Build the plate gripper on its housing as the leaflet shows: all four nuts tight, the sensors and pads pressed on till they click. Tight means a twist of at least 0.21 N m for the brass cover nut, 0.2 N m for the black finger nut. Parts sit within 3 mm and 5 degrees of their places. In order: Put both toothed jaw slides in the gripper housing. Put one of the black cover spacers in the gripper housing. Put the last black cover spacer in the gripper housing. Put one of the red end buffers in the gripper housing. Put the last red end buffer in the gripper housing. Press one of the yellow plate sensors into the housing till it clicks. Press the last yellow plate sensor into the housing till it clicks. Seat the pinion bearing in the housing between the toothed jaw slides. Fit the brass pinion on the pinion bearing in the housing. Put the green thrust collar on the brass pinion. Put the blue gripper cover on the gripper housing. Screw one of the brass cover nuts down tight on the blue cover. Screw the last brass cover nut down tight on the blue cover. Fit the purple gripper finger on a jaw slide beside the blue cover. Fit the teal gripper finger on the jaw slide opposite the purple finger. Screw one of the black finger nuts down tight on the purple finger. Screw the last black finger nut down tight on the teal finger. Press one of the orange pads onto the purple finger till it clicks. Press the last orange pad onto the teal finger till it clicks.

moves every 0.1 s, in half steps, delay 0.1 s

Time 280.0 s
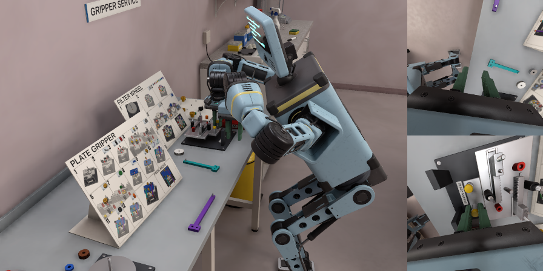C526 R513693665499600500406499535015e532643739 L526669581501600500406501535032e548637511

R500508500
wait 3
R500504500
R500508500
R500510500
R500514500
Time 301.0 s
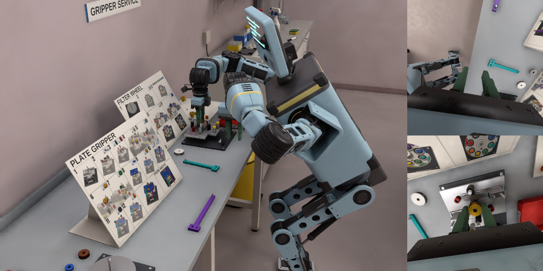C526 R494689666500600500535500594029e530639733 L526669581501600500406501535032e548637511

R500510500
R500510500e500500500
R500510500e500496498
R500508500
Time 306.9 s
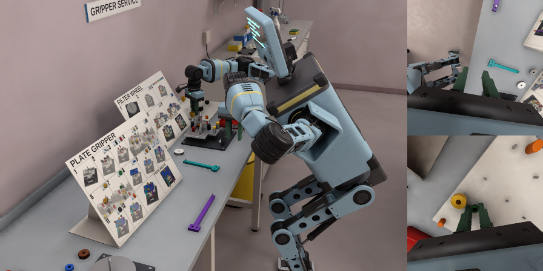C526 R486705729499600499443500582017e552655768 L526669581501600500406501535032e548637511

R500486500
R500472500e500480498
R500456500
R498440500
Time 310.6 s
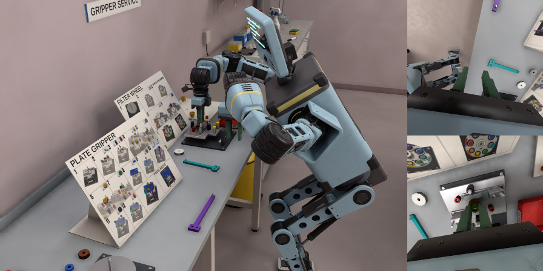C526 R494689666498600500535501594017e530639734 L526669581501600500406501535032e548637511

R500510500
R500510500
R500510500
R500508500
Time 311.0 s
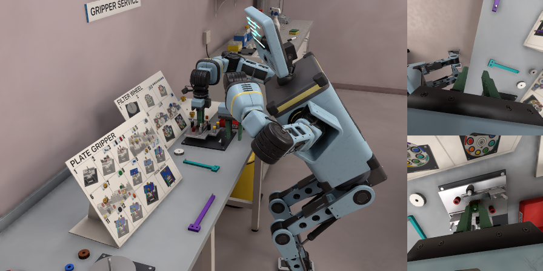C526 R494691666498600500535501594017e530640734 L526669581501600500406501535032e548637511

R500508500
hold
R500500500
hold
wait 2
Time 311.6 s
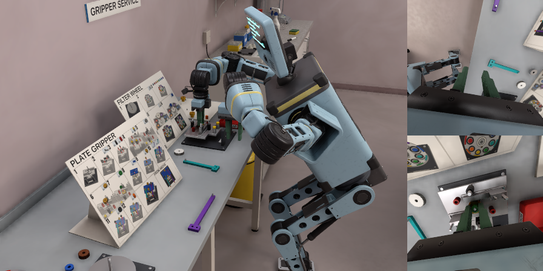C526 R494691666498600500535501594017e530640734 L526669581501600500406501535032e548637511

hold
hold
R500500500500500500510
hold
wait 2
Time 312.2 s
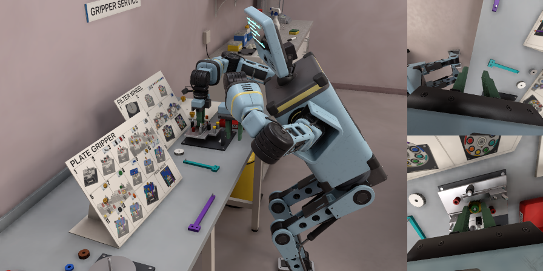C526 R494691666499600500535501594027e530640734 L526669581501600500406501535032e548637511

R500494500
R500482500
R500466500
R500454500
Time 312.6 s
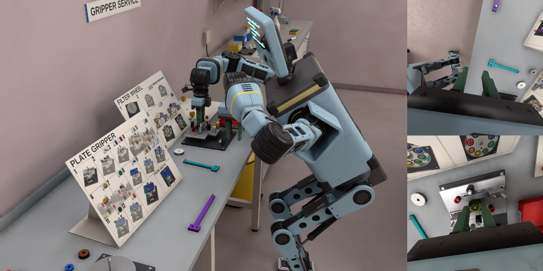C526 R494689666498600500535501594027e530639734 L526669581501600500406501535032e548637511

R500448500500500500503
R500444500
R500454500500500498505
R498468500
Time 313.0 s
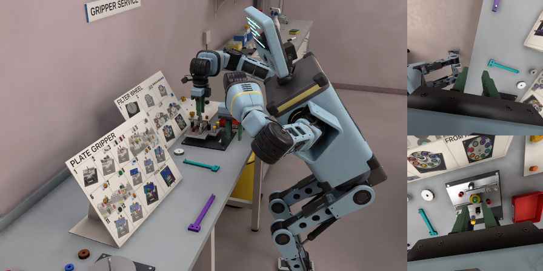C526 R494677666498600500535501594035e531635733 L526669581501600500406501535032e548637511

R500484500
R500494500
hold
hold
hold
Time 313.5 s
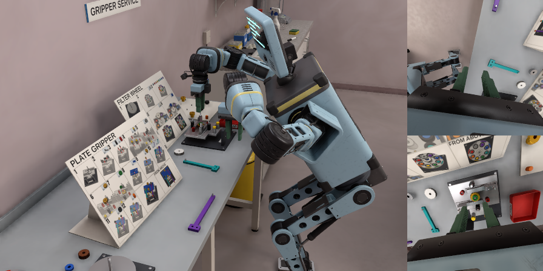C526 R494674666499600500535500594035e531633731 L526669581501600500406501535032e548637511

R500494500 L500494500
R500484500500500502500e498502500 L500484500e488506503
R500472500e496500500 L502474500e483502506
R500466500e496494498 L500466500e485492506
R500458500e497486494 L500458500500500502500e487484509
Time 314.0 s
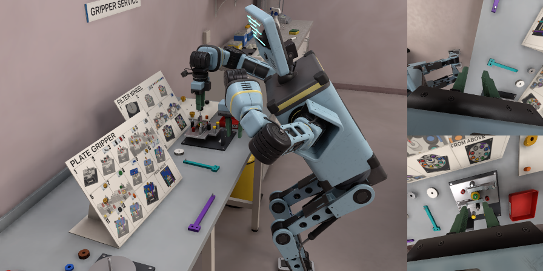C526 R494670666498600500535501594035e531633731 L526665581501600500406501535032e546638512

R500452500e499480492 L500452500e487480509
R502456500e499478494 L500456500e491476507
R500458500e501474494 L500458500e493472505
R500456500e503470494 L500456500e493470507
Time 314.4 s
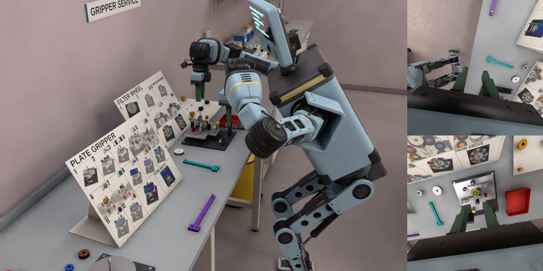C526 R494660666498600500535501594035e531629730 L526655581500600500406500535032e543633514

R500460500e503470494 L500460500e495472505
R500464500e502474496 L500464500e498472504
R500460500e502470496 L500460500e500468504
R500458500500500502500e502468496 L500460500e500466504
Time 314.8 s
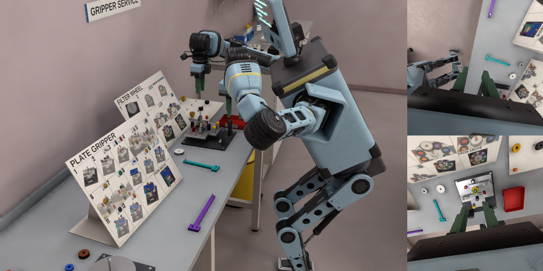C526 R494651666498600500535501594035e531622729 L526646581500600500406500535032e542627515

R500458500e505466495 L500460500e504460500
R500452500e505462493 L500452500e506454501
R500458500e505466493 L502458500e506460501
R500468500e505472495 L502468500500500502500e504468500
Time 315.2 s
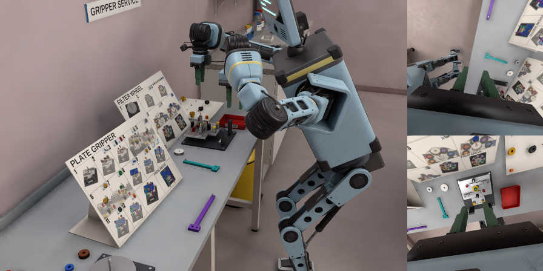C526 R494641666497600500535501594035e532614727 L526636581500600500406500535032e543618515

R500462500e507468493 L500462500e506462501
R502452498e509460491 L500452500e510452501
R502454500e511460491 L500452500e510452501
R500456500e511460491 L500458500e510456501
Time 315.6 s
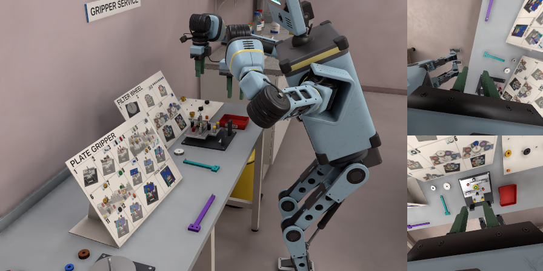C526 R494632666497600500535501594035e534607726 L526627581499600500406499535032e545609516

R500466500e511468491 L500466500e510464501
R500466500e513470490 L502466500e512464501
R500460500e518464488 L500460500e514458504
R500468500e518468486 L500466500e516462502
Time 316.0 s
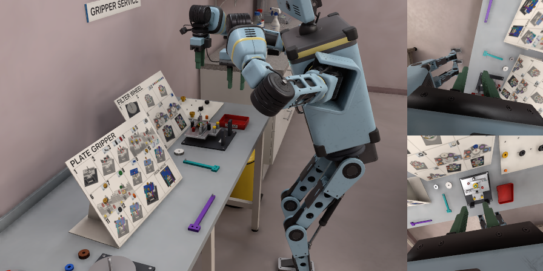C526 R494623666497600500535501594035e536599724 L526618581499600500406499535032e547600516

R498484500e518478484 L498478500500500498500e518466502
R496494500500500498500e512494485 L496490500e512480501
R498504500e503510490 L496500500500500498500e504496502
L498506500e498504502
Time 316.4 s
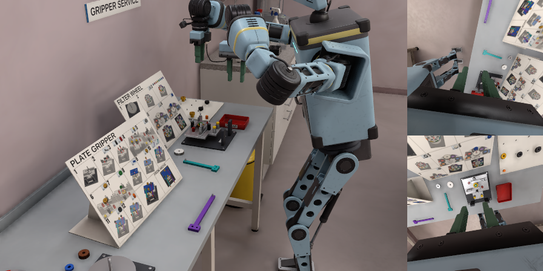C526 R494618666498600500535501594035e540594720 L526613581499600500406500535032e550593517

R498494500500500500500
hold
hold
E498501
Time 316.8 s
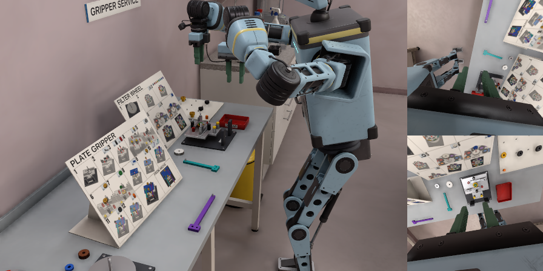C526 R494619666499600500535500594035e540596720 L526614581501600500406501535032e550593517

E482508
E454522
E419538
E391551
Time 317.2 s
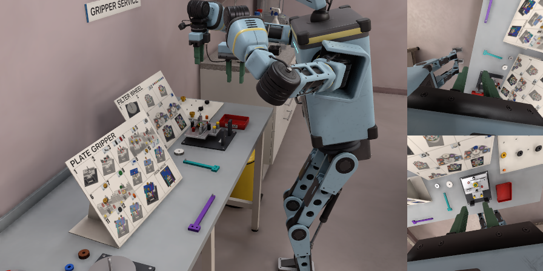C526 R494619666499600500535500594035e540595720 L526614581501600500406501535032e550593517

E376558
E377557
E395549
E427534
